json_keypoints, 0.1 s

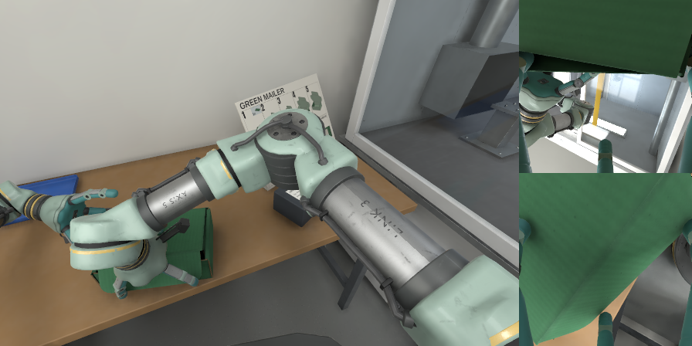R 434 156 70, 37 0 -93, -93 -3 -37, 142, tips 0 -83 146, 73 43 145, -71 41 147. L 543 259 115, -23 -95 -21, 79 -6 -60, 142, tips 0 82 146, 70 -40 146, -70 -41 146. Base. Camera 110 -12 566, 77 -13 -62, -17 -99 0
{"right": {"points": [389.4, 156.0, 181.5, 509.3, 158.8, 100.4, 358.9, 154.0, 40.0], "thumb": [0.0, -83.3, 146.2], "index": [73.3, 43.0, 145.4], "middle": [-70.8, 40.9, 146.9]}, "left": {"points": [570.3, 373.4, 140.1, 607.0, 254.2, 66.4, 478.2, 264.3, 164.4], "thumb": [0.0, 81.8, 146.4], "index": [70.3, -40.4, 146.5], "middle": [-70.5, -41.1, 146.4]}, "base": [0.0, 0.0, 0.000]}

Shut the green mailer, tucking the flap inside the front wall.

{"right": {"points": [384.9, 157.0, 177.6, 504.6, 158.4, 99.5, 362.7, 157.0, 36.4], "thumb": [0.0, -80.2, 148.2], "index": [64.7, 37.3, 149.2], "middle": [-70.8, 40.7, 147.0]}, "left": {"points": [569.7, 374.2, 139.1, 606.3, 255.1, 65.4, 476.7, 265.6, 162.2], "thumb": [0.0, 81.6, 147.1], "index": [81.3, -41.4, 142.5], "middle": [-70.5, -40.9, 146.7]}}
